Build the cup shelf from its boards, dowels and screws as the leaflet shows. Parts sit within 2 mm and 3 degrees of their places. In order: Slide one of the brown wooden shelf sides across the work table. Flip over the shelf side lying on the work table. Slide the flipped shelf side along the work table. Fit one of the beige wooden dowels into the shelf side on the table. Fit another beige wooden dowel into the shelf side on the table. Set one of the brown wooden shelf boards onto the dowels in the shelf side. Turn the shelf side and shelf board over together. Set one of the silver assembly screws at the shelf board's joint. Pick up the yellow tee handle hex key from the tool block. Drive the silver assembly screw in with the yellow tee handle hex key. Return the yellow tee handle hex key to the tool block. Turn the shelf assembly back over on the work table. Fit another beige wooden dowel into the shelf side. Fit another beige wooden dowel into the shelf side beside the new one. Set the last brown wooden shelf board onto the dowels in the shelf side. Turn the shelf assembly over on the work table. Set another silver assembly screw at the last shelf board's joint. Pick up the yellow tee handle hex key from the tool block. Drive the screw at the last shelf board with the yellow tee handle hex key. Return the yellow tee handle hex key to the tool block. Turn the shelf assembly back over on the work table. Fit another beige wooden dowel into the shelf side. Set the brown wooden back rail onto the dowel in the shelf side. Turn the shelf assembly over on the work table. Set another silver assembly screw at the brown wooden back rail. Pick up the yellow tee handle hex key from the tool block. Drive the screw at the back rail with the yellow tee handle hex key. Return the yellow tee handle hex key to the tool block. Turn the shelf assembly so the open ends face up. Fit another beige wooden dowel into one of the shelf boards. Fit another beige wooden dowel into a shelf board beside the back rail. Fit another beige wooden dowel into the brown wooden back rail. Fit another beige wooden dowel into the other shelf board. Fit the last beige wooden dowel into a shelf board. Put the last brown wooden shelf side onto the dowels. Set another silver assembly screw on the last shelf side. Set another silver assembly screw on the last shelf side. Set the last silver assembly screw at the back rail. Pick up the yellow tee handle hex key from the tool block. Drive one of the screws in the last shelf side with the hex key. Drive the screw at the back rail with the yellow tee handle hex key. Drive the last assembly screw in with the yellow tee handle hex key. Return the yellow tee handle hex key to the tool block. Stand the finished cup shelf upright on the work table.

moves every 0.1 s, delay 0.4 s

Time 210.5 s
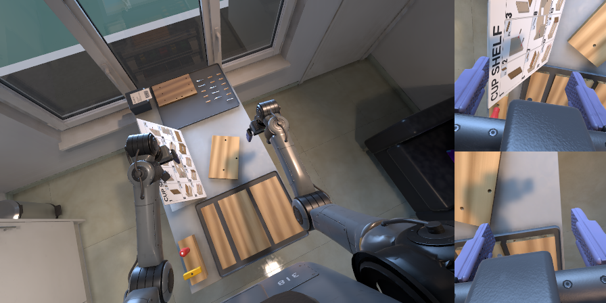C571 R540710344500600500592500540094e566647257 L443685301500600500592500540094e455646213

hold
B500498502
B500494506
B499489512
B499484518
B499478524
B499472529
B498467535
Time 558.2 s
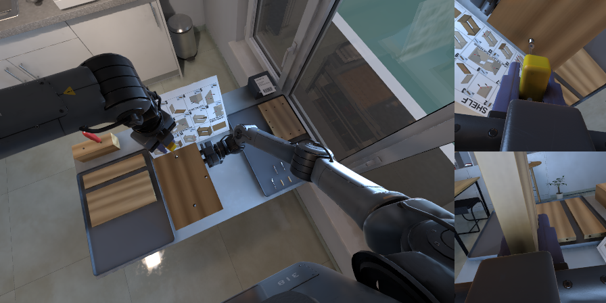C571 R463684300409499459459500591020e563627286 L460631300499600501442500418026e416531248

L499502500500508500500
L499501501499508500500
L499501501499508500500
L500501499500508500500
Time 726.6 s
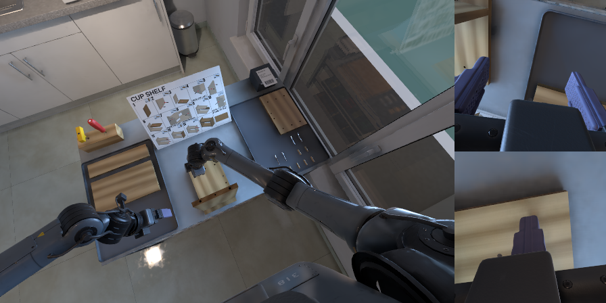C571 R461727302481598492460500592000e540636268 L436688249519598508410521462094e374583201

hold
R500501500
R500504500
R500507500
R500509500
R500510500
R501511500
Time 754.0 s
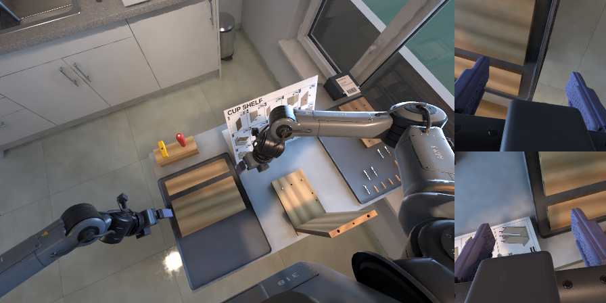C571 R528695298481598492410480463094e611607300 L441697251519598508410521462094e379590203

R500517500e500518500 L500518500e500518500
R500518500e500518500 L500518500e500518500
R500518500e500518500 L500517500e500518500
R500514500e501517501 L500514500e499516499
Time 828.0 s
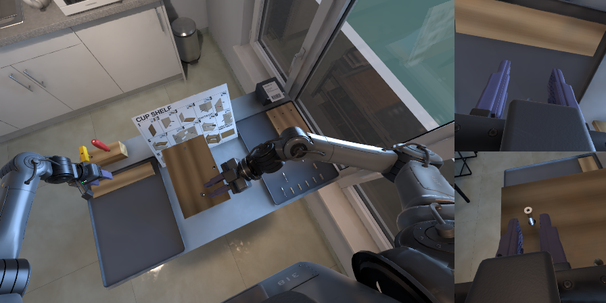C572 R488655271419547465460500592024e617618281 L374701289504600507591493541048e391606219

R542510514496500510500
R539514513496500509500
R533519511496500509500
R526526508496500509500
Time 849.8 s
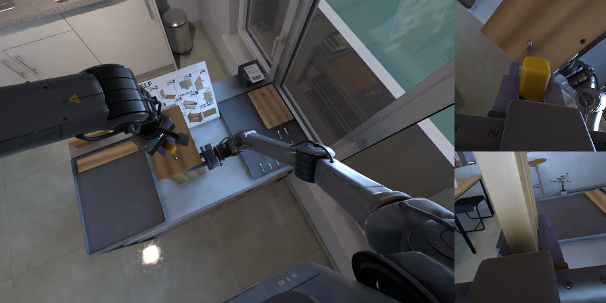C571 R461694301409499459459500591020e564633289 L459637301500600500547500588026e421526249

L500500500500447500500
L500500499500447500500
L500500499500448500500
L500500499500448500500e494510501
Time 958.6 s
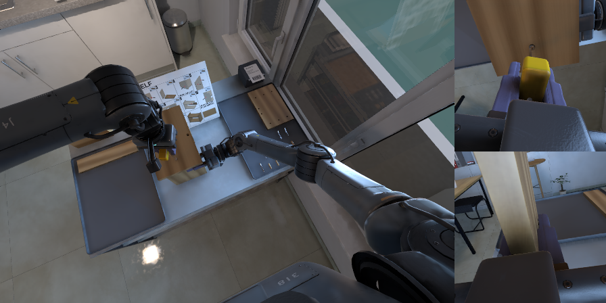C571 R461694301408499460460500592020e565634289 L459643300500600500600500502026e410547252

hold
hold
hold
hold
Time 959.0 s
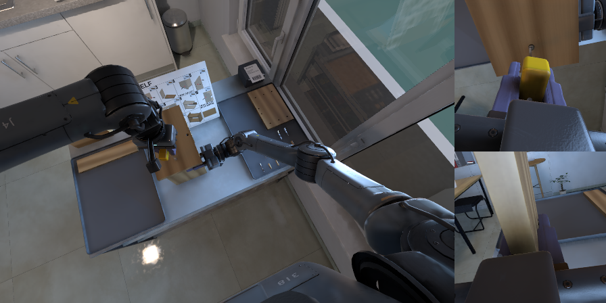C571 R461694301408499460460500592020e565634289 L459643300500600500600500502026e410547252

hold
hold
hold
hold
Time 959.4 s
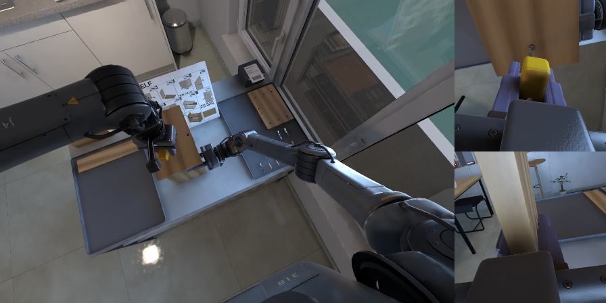C571 R461694301408499460460500592020e565634289 L459643300500600500600500502026e410547252

hold
hold
hold
hold
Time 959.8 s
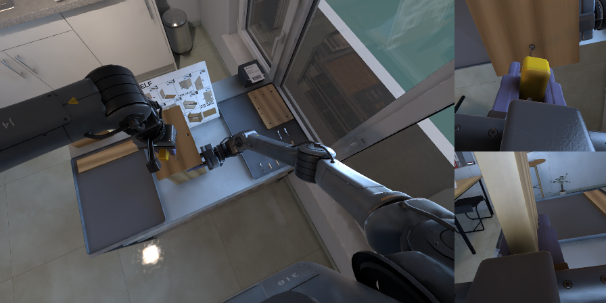C571 R461694301408499460460500592020e564634289 L459643300500600500600500502026e410547252

hold
hold
hold
hold
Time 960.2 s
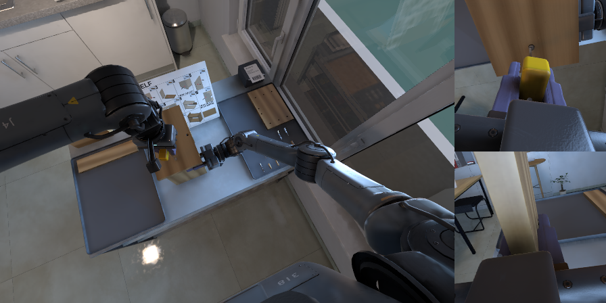C571 R461694301408499460460500592020e565634289 L459643300500600500600500502026e410547252

hold
hold
hold
hold
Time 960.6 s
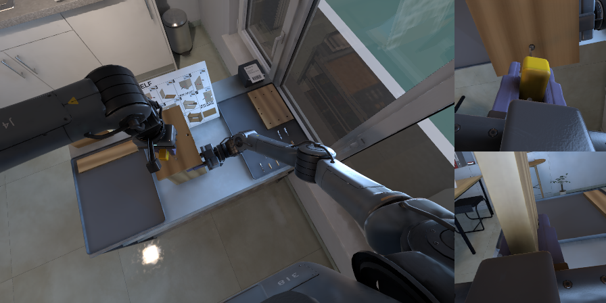C571 R461694301408499460460500592020e564634289 L459643300500600500600500502026e410547252

hold
hold
hold
hold
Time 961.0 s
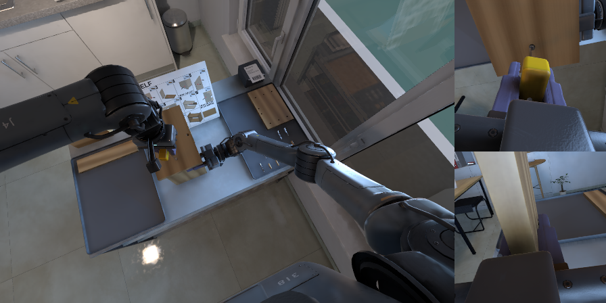C571 R461694301408499460460500592020e564634289 L459643300500600500600500502026e410547252

hold
hold
hold
hold
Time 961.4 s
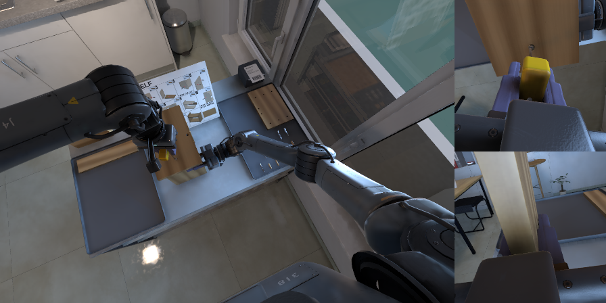C571 R461694301408499460460500592020e564634289 L459643300500600500600500502026e410547252

L500500501500499500500
hold
L501499501500499500500
L501499501500498500500
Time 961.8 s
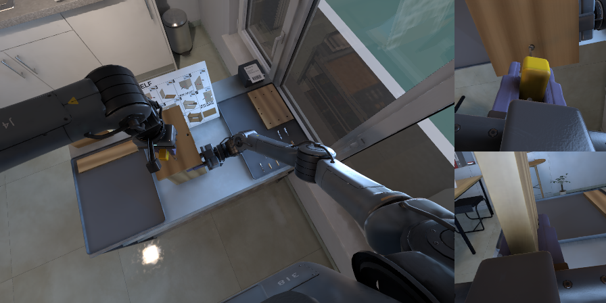C571 R461694301408499460460500592020e564634289 L459643300500600500600500502026e410547252

hold
hold
hold
hold
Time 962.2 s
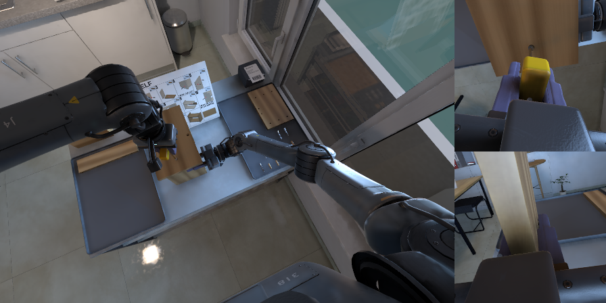C571 R461694301408499460460500592020e564634289 L459643301500600500600500504026e411547252

hold
hold
hold
hold
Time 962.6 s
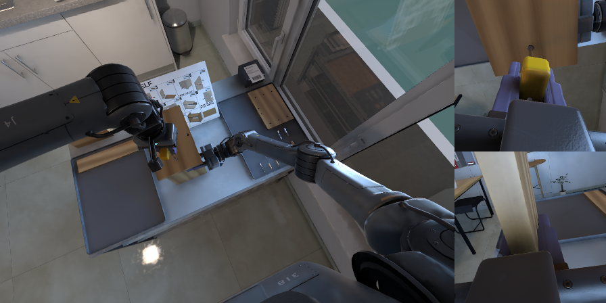C571 R461694301408499460460500592020e564634289 L459643301500600500600500505026e411547252

hold
hold
L500500500
L500501500
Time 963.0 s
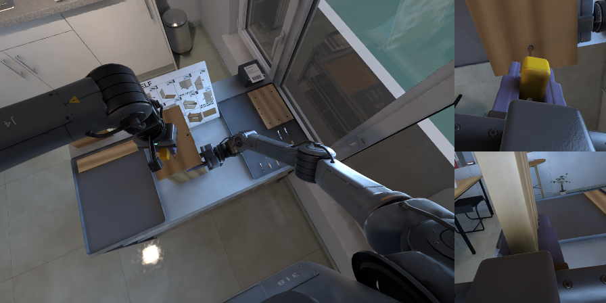C571 R461694301408499460460500592020e564634289 L459643301500600500600500505026e411547252

L500502500
L500502500
L500502500
L500502500
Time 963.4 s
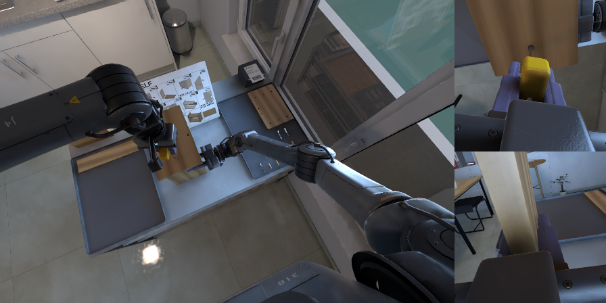C571 R461694301408499460460500592020e564634289 L459643301500600500600500505026e411547252

L500502500
L500502500
L500502500
hold
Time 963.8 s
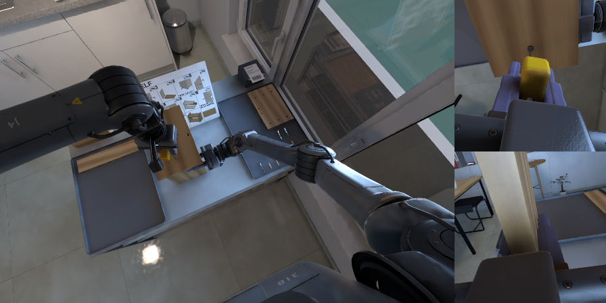C571 R461694301408499460460500592020e564634289 L459644301500600500600500505026e411548252

hold
L499504500
L499505500500504500500
L500505500500522500500
L500505500501541500500e505492501
L501506500501550500500
L501506500501552500500
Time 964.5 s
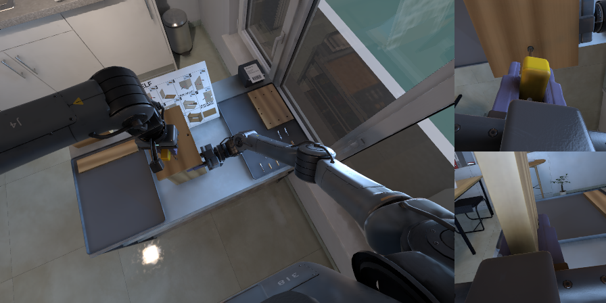C571 R461694301408499460460500592020e564634289 L459644301500600500600500504026e411548252

L501506500501541500500e505493501
L501506500501528500500
L501506500501522500500
L501506500501521500500
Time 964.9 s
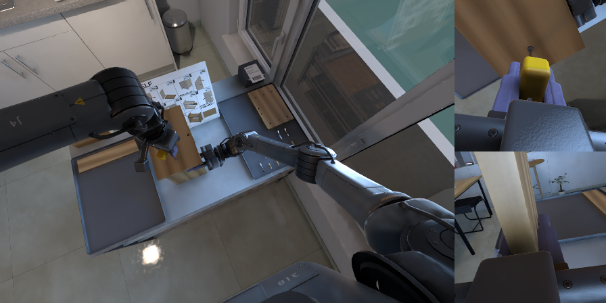C571 R461694301408499461461500592020e565634289 L459644301500600500591500458026e413545253

L501506500501522499500
L501506500501522499500
L501506500501521500500
L501506499501521500500e504495500
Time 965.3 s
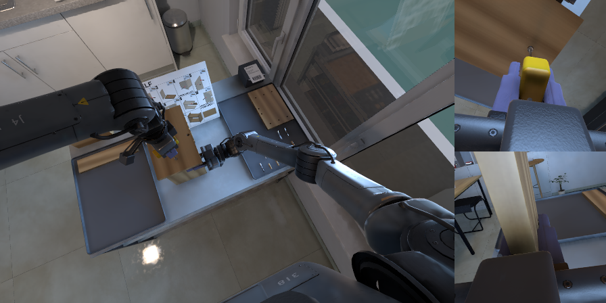C571 R461694301408500461461500592020e565634289 L459645301500600499565500424026e414542253

L501506499501521499500
L501506499501521499500
L501506500501521500500
L501506500501524500500
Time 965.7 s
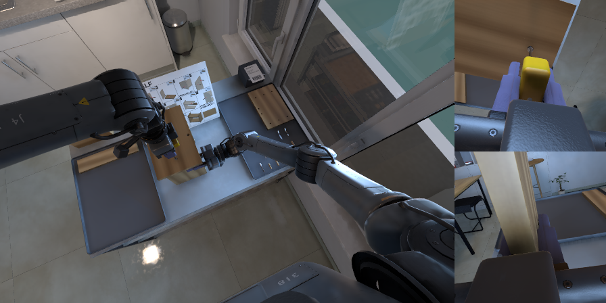C571 R461694301408500461461500592020e565634289 L459645301500600499542499409026e415541253

L501506499501536499500
L501506499501548499500e508490501
L501506500501554500500
L502506500501555500500e505497501
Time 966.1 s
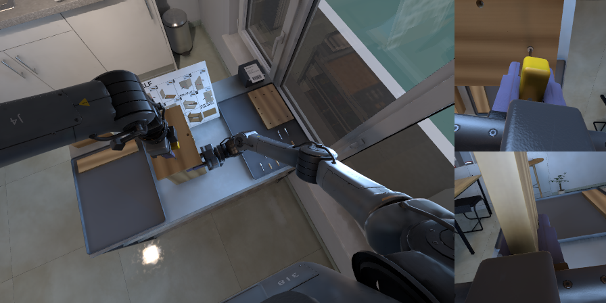C571 R461694301408500461461500592020e566634289 L459644301500600499518499402026e417538253

L502506499501555499500e500502501
L501506499501556499500e497504500
L501506499501556499500
L501506499500555499500e499503501
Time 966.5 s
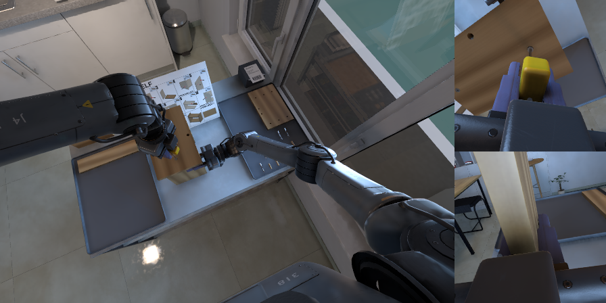C571 R459690300408500462462500592020e563629287 L457640300500600499458499409026e417529252

L502506499500555499500e498504501
L501506499501555499500e498504501
L502506499501556499500e499502501
L501506500500556499500e499503501
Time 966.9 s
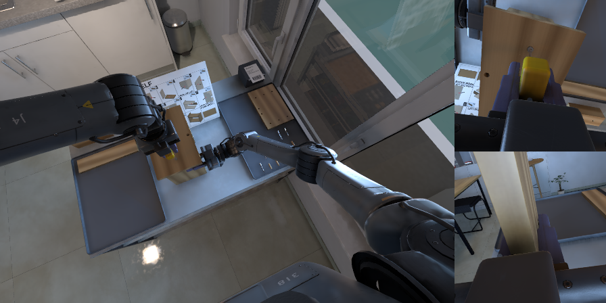C571 R461694301408500461461500592020e566634288 L459645301499600499407499464026e420533252

L501506499500555499500e500502501
L501506499500552499500e497504500
L502506499500534499500
L502506499500515499500
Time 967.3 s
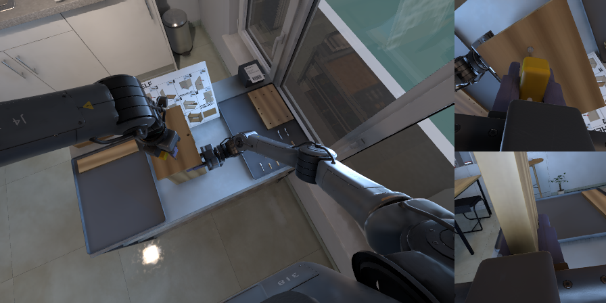C571 R461694301408500461461500592020e565634288 L459645301499600500408499540026e420534252

hold
hold
hold
hold
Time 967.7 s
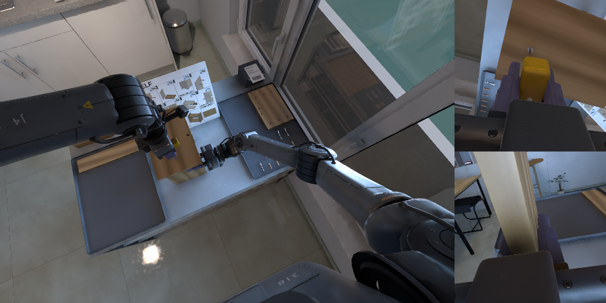C571 R461694301408500461461500592020e565634288 L459645301499600500450500587026e419534252

L502503499500501499500
L502500499500499499500
L502497499
L501494500500497499500
L501496500500478499500
L500499500500459499500
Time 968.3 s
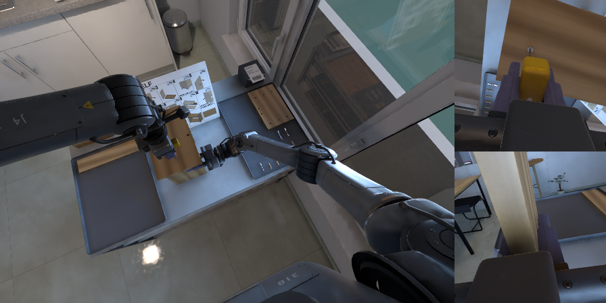C571 R461694301408500461461500592020e565634288 L459645301499600500451500587026e419534252

L500500500500452500500
L500500500500451501500
L500500501500450501500
L500499501500450500500e495510501
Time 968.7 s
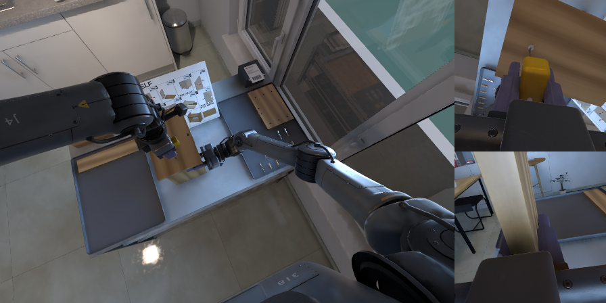C571 R461694301408500460460500592020e565634289 L460643301500600500439500579026e418534252

L500499501500450500500
L500500501500450500500
L500501500500450500500
L499500500500451500500e496509500
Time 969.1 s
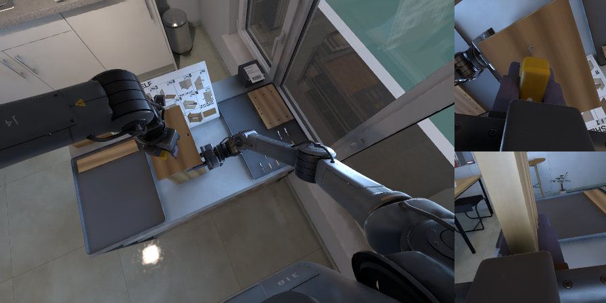C571 R461694301408500460460500592020e564634289 L460643301500600500401500515026e414540252

L500500500500451500500
L500500500500450500500e499503500
L500500501500450500500e501499500
L499500501500450500500
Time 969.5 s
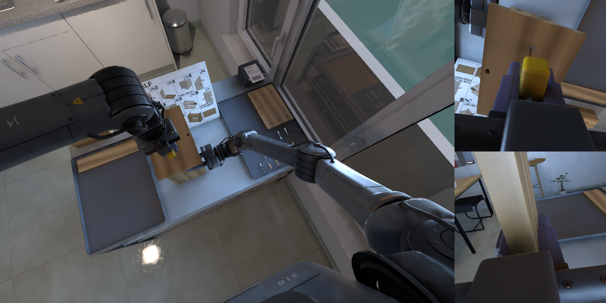C571 R461694301408500460460500592020e564634289 L460643301500600500419500442026e412546252

L500500500500450500500e500499500
L499500499500450500500e501497500
L500499500500450500500e501497500
L500500500500450499500e500499500
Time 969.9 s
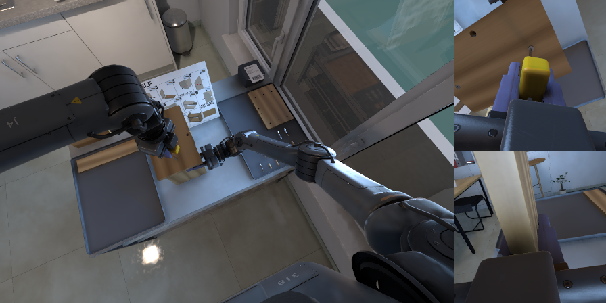C571 R461694301408499460460500592020e565634289 L459643301500600500482500402026e411547252

L499500500500450500500
L499500500500450500500e500500500
L499500500500450500500e501497499
L499499500500454500500
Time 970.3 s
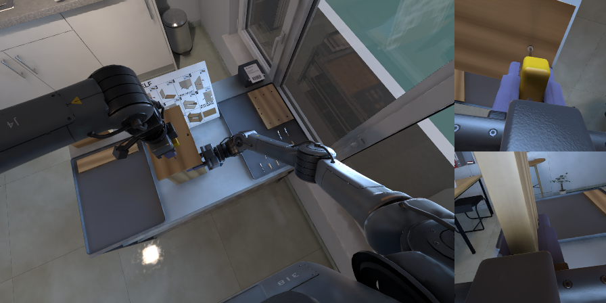C571 R461694301408499460460500592020e565634289 L459643301500600500556500417026e411547252

L500500500500472499500
L499500500500491500500
hold
L500500500500500500500
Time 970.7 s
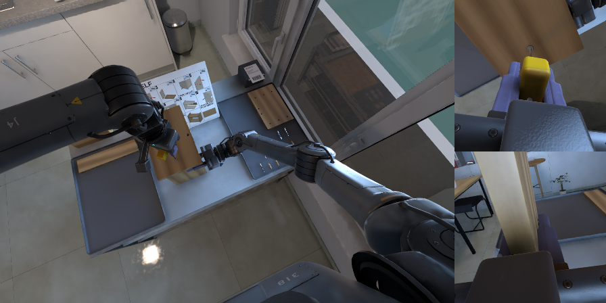C571 R461694301408499460460500592020e565634289 L459643301500600500598500479026e411547252

hold
hold
hold
hold
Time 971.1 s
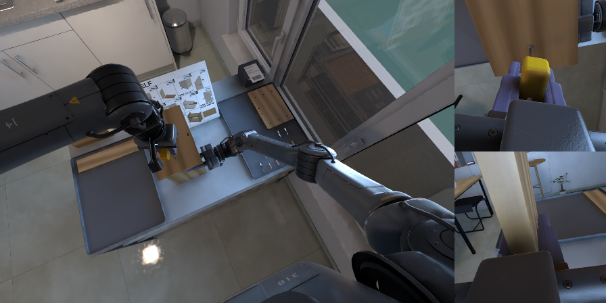C571 R461694301408500460460500592020e565634289 L459643301500600500600500504026e410549252

hold
hold
hold
hold
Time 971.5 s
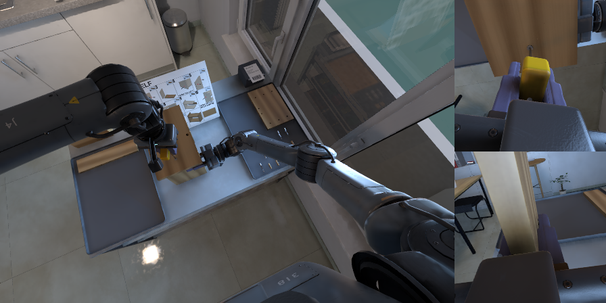C571 R461694301408499460460500592020e565634289 L459643301500600500600500504026e410549252

hold
hold
hold
hold
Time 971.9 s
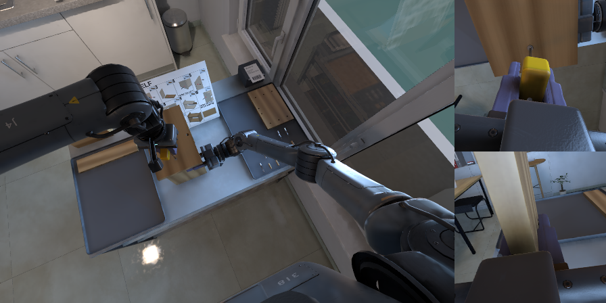C571 R461694301408499460460500592020e565634289 L459643301500600500600500504026e410549252

hold
hold
hold
L499500500500498500500
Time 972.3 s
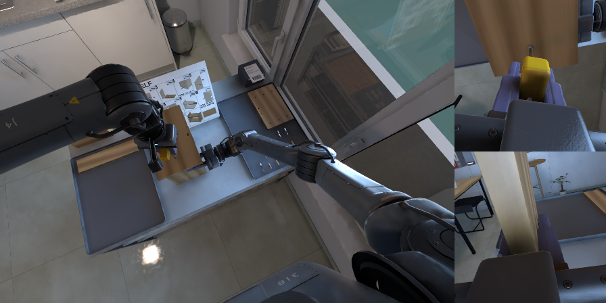C571 R461694301408499460460500592020e565634289 L459643301500600500600500504026e410549252

L499500500500497500500
L499501500
L499502500
L500503500
